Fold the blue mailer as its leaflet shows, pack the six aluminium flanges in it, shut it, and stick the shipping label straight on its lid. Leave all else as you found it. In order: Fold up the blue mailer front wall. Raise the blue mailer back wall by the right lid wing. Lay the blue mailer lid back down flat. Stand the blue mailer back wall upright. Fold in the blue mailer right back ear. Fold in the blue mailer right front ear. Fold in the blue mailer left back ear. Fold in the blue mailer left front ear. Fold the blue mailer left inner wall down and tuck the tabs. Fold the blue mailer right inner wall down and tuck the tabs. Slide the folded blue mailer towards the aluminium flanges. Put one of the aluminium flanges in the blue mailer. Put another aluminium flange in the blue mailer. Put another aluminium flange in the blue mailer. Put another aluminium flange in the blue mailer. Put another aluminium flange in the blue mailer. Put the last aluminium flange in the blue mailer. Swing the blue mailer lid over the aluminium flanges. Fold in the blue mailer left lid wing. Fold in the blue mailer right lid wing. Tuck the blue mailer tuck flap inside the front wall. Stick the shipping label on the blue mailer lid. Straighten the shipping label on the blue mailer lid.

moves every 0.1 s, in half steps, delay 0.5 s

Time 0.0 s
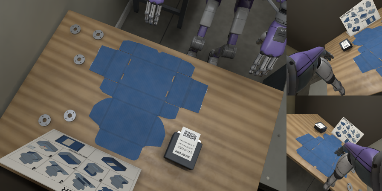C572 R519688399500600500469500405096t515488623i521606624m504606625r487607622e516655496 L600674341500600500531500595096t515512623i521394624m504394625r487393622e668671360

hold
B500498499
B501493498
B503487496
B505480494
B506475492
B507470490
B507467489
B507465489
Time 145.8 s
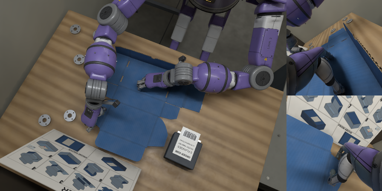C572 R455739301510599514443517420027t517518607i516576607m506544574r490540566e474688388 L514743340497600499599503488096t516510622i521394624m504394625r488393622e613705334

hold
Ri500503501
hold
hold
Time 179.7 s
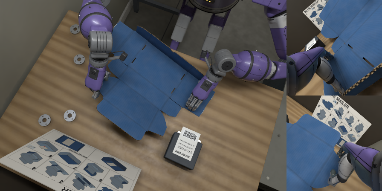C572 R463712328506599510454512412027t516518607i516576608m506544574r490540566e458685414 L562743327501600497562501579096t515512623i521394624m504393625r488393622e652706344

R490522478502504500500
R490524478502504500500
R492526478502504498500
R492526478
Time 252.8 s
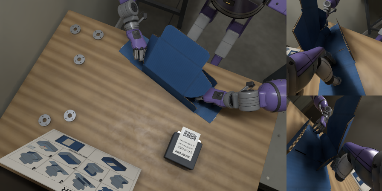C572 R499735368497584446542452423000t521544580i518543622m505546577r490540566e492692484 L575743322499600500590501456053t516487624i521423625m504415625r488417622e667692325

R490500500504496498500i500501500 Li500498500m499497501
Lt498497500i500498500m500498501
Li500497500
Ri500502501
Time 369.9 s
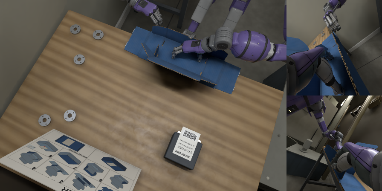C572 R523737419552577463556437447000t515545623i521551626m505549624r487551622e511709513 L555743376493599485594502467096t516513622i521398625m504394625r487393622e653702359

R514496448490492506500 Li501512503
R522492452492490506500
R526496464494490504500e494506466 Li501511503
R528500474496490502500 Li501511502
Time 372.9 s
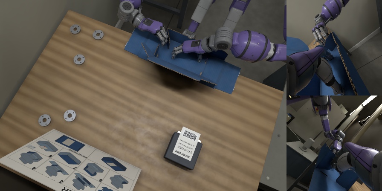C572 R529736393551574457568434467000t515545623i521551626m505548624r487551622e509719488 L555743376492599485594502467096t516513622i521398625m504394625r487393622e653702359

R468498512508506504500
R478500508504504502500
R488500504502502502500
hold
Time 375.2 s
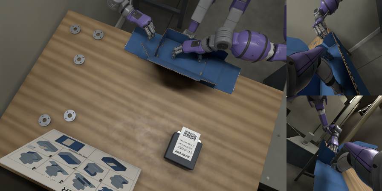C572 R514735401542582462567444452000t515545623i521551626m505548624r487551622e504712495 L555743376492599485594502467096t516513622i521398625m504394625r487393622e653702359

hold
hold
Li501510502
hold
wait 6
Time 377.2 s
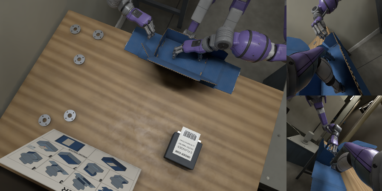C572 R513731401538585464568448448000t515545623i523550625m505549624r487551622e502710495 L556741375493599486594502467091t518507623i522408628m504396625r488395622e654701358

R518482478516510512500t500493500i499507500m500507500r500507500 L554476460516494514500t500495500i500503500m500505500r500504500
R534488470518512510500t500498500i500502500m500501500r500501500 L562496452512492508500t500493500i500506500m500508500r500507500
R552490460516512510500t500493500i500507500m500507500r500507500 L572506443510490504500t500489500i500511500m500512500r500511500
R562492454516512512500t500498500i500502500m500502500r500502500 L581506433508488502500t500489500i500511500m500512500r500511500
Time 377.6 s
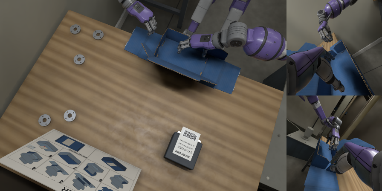C572 R513720399528592474568461438005t515537624i522557626m504556625r487557621e496700495 L560724373483598495594515470091t515506624i521401626m504399625r488398622e660696357

R564494454516512512500t500493500i500507500m500507500r500507500 L579504427508488500500t500489500i500510500m500512500r500511500
R562498456516512510500t500489500i500510500m500510500r500510500 L567504427508490500500t500490500i500511500m500512500r500512500
R560510458512510506500t500484500i500515500m500514500r500514500 L549510426510488502500t500490500i500511500m500512500r500512500e526484512
R556524460510508504500t500482500i500517500m500515500r500516500 L529518430510486506500t500491500i500511500m500512500r500512500
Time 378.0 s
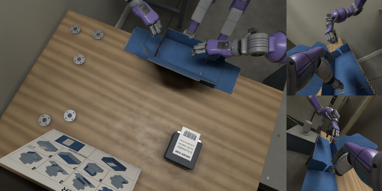C572 R517717394519597484565476428016t515532624i521562625m504562625r487563622e493696489 L572720365473596505594527477079t515500625i521406626m504406625r488404622e677692360

R546540468510506504500t500482500i500518500m500517500r500518500 L515538424510484510500t500491500i500513500m500512500r500512500
R532550476508506504500t500485500i500514500m500515500r500515500 L505560422512486512500t500490500i500513500m500512500r500513500
R516558488504504502500 L496564442514486514500t500490500i500514500m500512500r500513500
R504560496m500505500 L490556466516486516500t500496500i500507500m500505500r500506500
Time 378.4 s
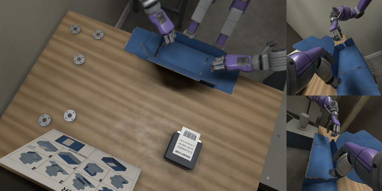C572 R530716385509599494560490421034t515522624i521572625m504572625r487572622e493699473 L587721349472596508595529487051t515487625i521420626m504421625r488419622e691687366

R500556500i500501500 L480542490516488516500t500495500i500507500m500506500r500506500
R502552502 L468528504514492514500t500495500i500507500m500505500r500506500
R502544500 L466520510512494510500t500494500i500507500m500505500
R500532500 L470514508508496508500t500493500i500506499m500506500r500506499
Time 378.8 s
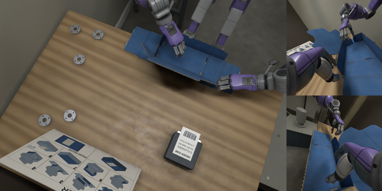C572 R539725379506600501557497418075t515502625i521592625m504591625r487593622e497703462 L589730334463592513593537500024t515475625i521435626m504436625r488435622e690691367

R500516500 L484506506504498504500t500493500i500504499r500505499
R500506500 L494502502t500493499
Lt500493500r500502500
Lt500494498i500503499m500502499
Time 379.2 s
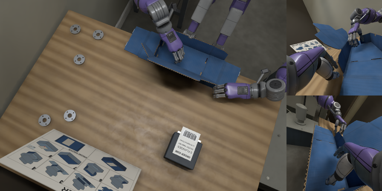C572 R540737379507600501557497418080t515499625i521594625m504594625r487594622e499708465 L584738332452585521588547511009t515469625i521445626m504444626r488443622e685699369

Lt501486495i499509497m500504498
Lt502481492i499512495m500506497
R500498502 Lt503474487i498516492m501507496
Lt503477489i498515493m501506497
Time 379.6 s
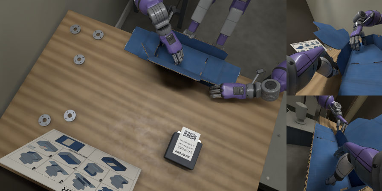C572 R539740379506600501557497418080t515499625i521594625m504594625r487594622e500710466 L581739333450583522586548514000t515461625i521449626m504449626r488449621e682702369

Lt504474487i497516492m501506496
Lt505474486i499519491m501507496
hold
Lt505475487
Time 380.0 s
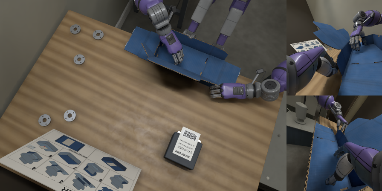C572 R539740379506600501557497418080t515499625i521594625m504594625r487594622e500710466 L581739333450583522586548514000t514457624i522450626m504452625r488449621e682702369

R500502500 Lt504476487i497518491
R500506500
R502508500
R502510502
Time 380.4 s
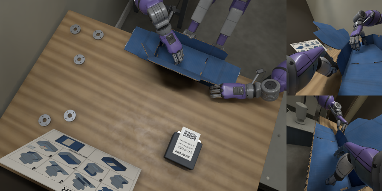C572 R539740379506600501557497418080t515499625i521594625m504594625r487594622e500710466 L581739333450583522586548514000t514454622i522449626m505451624r488449621e682702369

R500510502
R498510500
R500508500
R500510500
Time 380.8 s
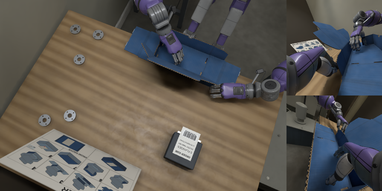C572 R539740379507600501557497418080t515499625i521594625m504594625r487594622e500710466 L581739333450583522586548514000t514454622i521448626m505451625r488449621e682702369

R500510500
R500500500
hold
hold
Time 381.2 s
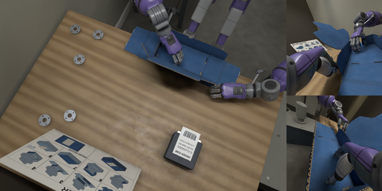C572 R539743379507600501557497418080t515499625i521594625m504594625r487594622e500710467 L581739333450583522586548514000t514454622i521448626m505451625r488449621e682702369

hold
hold
hold
R500502500t501501500
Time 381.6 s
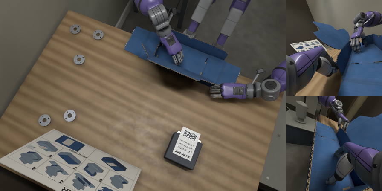C572 R540743379506600501557498418080t515499624i521594625m504595625r487594622e500710466 L581739333450583522586548514000t514454622i521448626m505451625r488449621e682702369

R500506500
R500512500
R502516500
R500518502
R500520502
Rt501503500
hold
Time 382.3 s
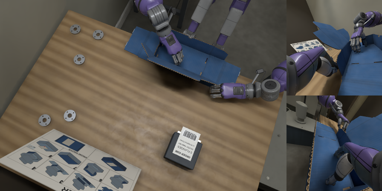C572 R540743379506600501557497418081t515499624i521594625m504595625r487594622e500711467 L581739333450583522586548514000t514454622i521448626m505451625r488449621e682702369

Rt501504500
Rt501505501
hold
R500520502 L500500500
R500522502t501505501 L502496510502500502500
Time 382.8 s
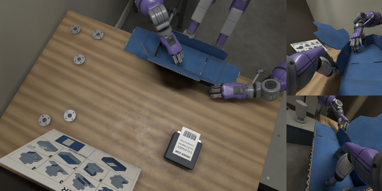C572 R540743379505600501557498418082t515498624i521594625m504594625r487594622e501711466 L581739333450583522586548514000t514454622i521448626m505451625r488449621e682702369

Rt501506501 L506492522504500504500
L510490536504500506500
Rm499501501 L512492548504498508500t504480490i499517493m499506497
Rt501507502 L506496556502496510500t503483492i499515494
L496500556500494510500t504480490i500517492
Rt501508502 L484504552500490508500t505477488i501519491m501507496
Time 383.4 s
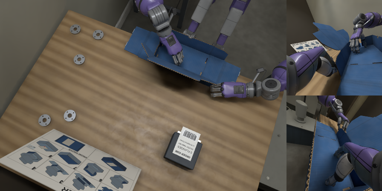C572 R540743379505600501557498418082t515497624i521594625m504594625r487594622e501711466 L581738335449583523586549515000t514454622i521448626m505451625r488449621e683702369

Rt501508501 L474506548502488508500t505476487i499519491m501507496
Rt500505500i500498500m500499500 L466504542502484508500e504504506
Rt500508501i500495501m500498500 L462502534502484508500
Rt500512501i500494501m500497500 L462500520500482508500
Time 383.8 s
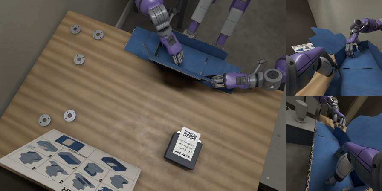C572 R540743379505600501557498418081t515498625i521594625m504594625r487594622e501711466 L583736347442579522582555518000t514454622i520449626m504451625r488449621e692702376

Rt500510501i500497500 L464502514500482506500
Rt500508501m500498501 L472502510500484506500i499519491
Rt500507501i500502500 L480502506500486504500
Rt500506501i500503500m500499501 L486502502500490504500
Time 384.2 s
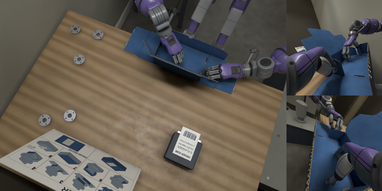C572 R540743379505600501557498418081t515498624i521593625m504594625r487594622e501711466 L577737355437576517577559526000t514453622i520448626m504451625r488449621e693703378

Rt500505501i500503500 L492500498500494502500
Rt500504500
Rt500505501 L498500498500498500500
Rt500507501i500499500m500499500
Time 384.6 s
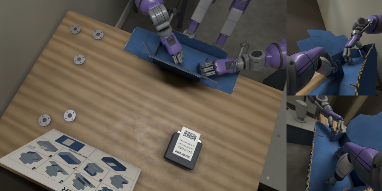C572 R540743379505600501557498418079t515498624i521589626m504594625r487594622e501711466 L571737358431572509570562535000t514453622i521448626m504451625r488449621e691701374

Rt500506501
Ri500500499 L498502500
Ri500501500
Rt500505501 L504500494500504498500
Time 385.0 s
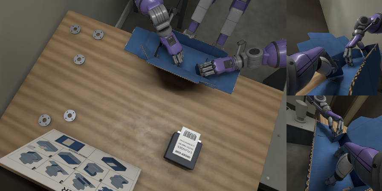C572 R540743379505600501556498417081t515497624i521592626m504594625r487594622e501711466 L569737358430571506568563538000t514453622i521449626m504451625r488449621e690697370

Rt500504500i500501500 L516500486498510496500
Ri500501500m500500501 L532500478494514494500
L546502476494518490500e524542552
L556498474494520490500
L566492479492518494500
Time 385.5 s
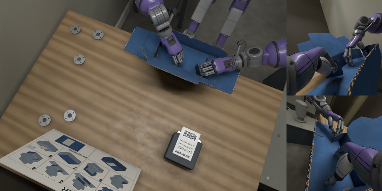C572 R540743379505600501556498417080t515497624i521591625m504594625r487594622e501711466 L569737358430571506567563538000t514453622i521449626m504451625r488449621e690697370

Rt500503501 L578494489494516496500
L586496503494514496500
L584498517496516496500
L566498535498518498500e540462526
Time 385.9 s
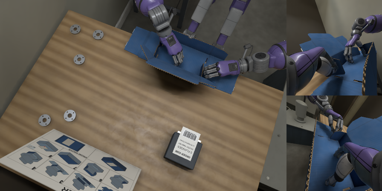C572 R540743379505600501556498417081t515497624i521593626m504594625r487594622e501711466 L576737355434575510574561529000t514453622i521449626m504451625r488449621e694704379

L548496550498520500500
L541494568500522500500
L537496578500524500500
L529498576500524500500
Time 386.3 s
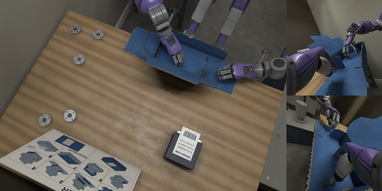C572 R540743379505600501556498417082t515497624i521593626m504593625r487594622e501711466 L595736353439578514579559515000t514453622i521449626m504451625r488449621e705699388

L517500568500522500500
L490506554496518502500
L468512542494516502500
L460512530494512502500
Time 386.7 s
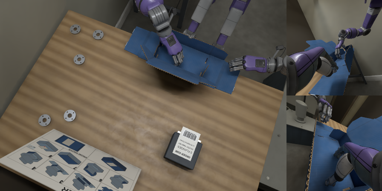C572 R540743379505600501556498417082t515497624i521593626m504593625r487594622e501711466 L605735363442579521581559504000t514453622i521449626m504451625r488449621e710694392

L466510522496508502500
L480504512
hold
hold
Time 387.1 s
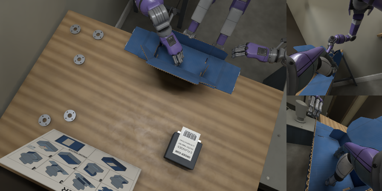C572 R540743379505600501556498417082t515497624i521593626m504594625r487594622e501711466 L609735378445579528580559491000t514453622i521449626m504451625r488449621e713691396

hold
hold
hold
L498504498
